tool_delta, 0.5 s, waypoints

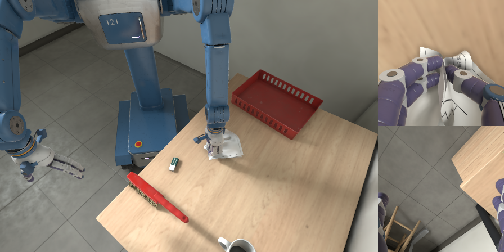R -417 600 275, 0 100 -2, 99 0 13, 126, tips 0 -75 146, 12 74 147, -12 74 147. L 82 772 463, 0 100 -1, -39 0 92, 0, tips 0 11 144, 12 -6 146, -12 -6 146. Camera 799, -1 80 61, 100 2 0

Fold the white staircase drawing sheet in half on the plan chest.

R500500500 L500501496500500500621t500561504i500440504m500439504
